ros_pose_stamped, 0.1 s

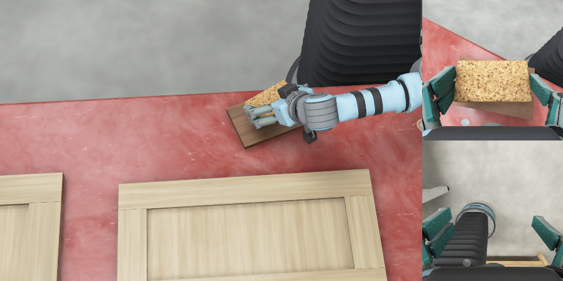R 553 -212 1026, 0 0 -100, 0 -100 0, 120. L 376 426 975, 32 -56 -77, -87 -50 0, 109. Camera 518 1169 2298, 0 -44 -90, -100 5 -2
right_pose: {position: {x: 0.5525, y: -0.2116, z: 1.0258}, orientation: {x: 1.000, y: 0.000, z: 0.000, w: 0.000}}
right_gripper: {position: 0.1199}
left_pose: {position: {x: 0.3757, y: 0.4257, z: 0.9749}, orientation: {x: 0.813, y: -0.471, z: 0.296, w: 0.172}}
left_gripper: {position: 0.1090}

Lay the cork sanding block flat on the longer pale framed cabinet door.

right_pose: {position: {x: 0.5525, y: -0.2117, z: 1.0258}, orientation: {x: 1.000, y: 0.000, z: 0.000, w: 0.000}}
left_pose: {position: {x: 0.3751, y: 0.4258, z: 0.9750}, orientation: {x: 0.813, y: -0.471, z: 0.296, w: 0.172}}
left_gripper: {position: 0.1000}
